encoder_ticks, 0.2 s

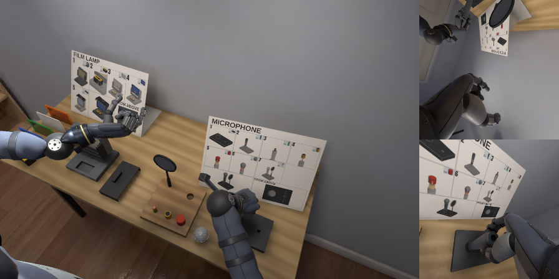R joints 21 25 -39 108 -1 -94 68, 516 -190 942, 0 1 -100, 87 -50 0, 27, tips 16 25 124, 24 66 125, 6 67 125, -10 42 56, -22 42 51. L joints 63 72 -87 127 -50 -27 4, 559 200 1221, 95 0 31, -12 92 36, 39, tips 16 -10 124, 15 -84 125, 6 -43 74, -10 -40 66, -22 -40 59. Torso joints 842. Camera 136 -241 1776, 57 25 -78, 41 -91 1
2289,2336,1606,3273,2034,979,2820,27,16,25,124,24,66,125,6,67,125,-10,42,56,-22,42,51,2765,2868,1058,3496,1475,1736,2091,39,16,-10,124,15,-84,125,6,-43,74,-10,-40,66,-22,-40,59,842

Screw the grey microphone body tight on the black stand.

2298,2267,1620,3230,1951,872,2923,12,17,46,118,23,56,122,6,55,121,-10,42,56,-22,42,51,2767,2867,1056,3499,1479,1734,2085,39,16,-10,124,15,-84,125,6,-43,74,-10,-40,66,-22,-40,60,842
